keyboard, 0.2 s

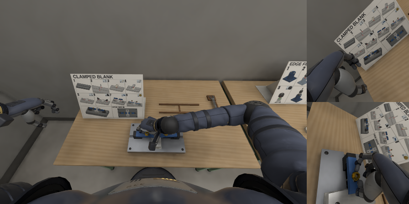R -35 598 228, -2 100 -1, -84 -1 54, 6, tips 7 31 106, 28 62 108, 7 44 72, -10 41 63, -22 41 57. L -434 408 221, 0 100 0, -16 0 -99, 49, tips 15 -15 124, 24 -78 125, 6 -79 125, -10 -40 66, -21 -39 60. Base. Camera 680, 0 80 59, 100 0 0

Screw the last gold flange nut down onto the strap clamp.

R> x6 thumb 3 4 -1 index -3 -5 0
